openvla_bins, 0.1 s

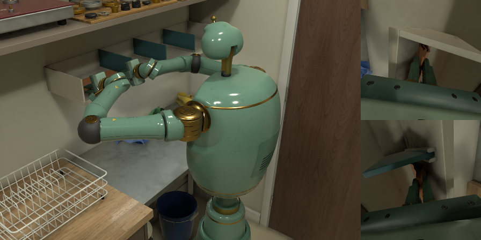R -274 -209 1666, -74 4 67, 28 92 26, 9. L -393 -133 1530, -74 3 67, -28 -92 -26, 8. Base. Camera 1919, -1 -88 -48

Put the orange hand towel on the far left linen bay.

128 128 128 128 128 128 17 128 127 127 128 128 128 84 128 128 128
